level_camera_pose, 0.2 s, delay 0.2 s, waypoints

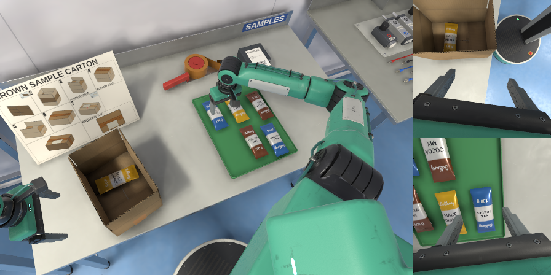R 130 928 622, 0 100 -3, -89 -2 -46, 76. L -321 750 157, 34 93 14, 38 0 -92, 100. Base. Camera 1051, 7 88 46, 100 -7 0
R533732406500600497411498454076 L420687289534593514538500408100 B500500500

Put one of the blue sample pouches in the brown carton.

R532732406500600499411500454076 L420687289535593514538499408101 B500501500
